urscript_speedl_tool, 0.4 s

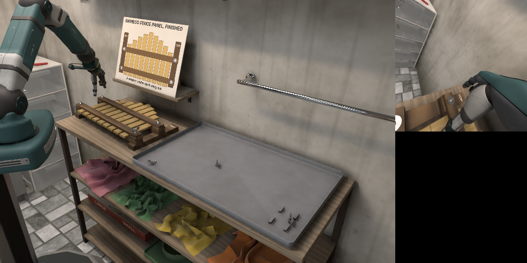R -489 535 1492, 0 100 0, 15 0 99, 71, tips 15 -12 123, 15 105 124, 6 44 74. Base. Camera 650, 0 46 89, 100 0 0

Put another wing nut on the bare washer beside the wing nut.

speedl(in_tool([-0.065, -0.075, -0.045, 0.00, -0.02, 0.08]), a=5)
rq_move(126)
set_thumb([0.000, 0.038, 0.004])
set_index([-0.001, -0.047, 0.003])
set_middle([0.000, 0.000, 0.000])
set_base([0.000, 0.000, 0.000])
